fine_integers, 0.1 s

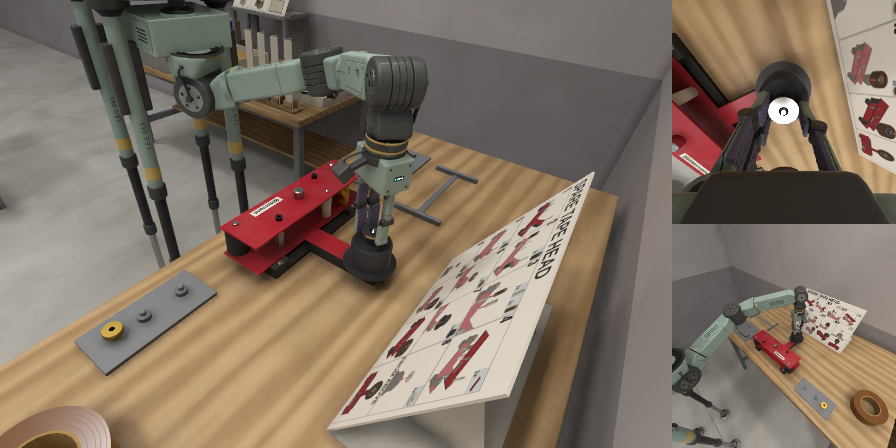R 857 -24 117, 0 0 -100, 97 -26 0, 35. Base. Camera 1178 -444 522, -56 56 -61, 68 73 5
85726,-2415,11698,24938,19094,-11,3538,0,0,0

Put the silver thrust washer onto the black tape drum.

85734,-2420,11441,24972,19073,-20,2400,-1,1,0
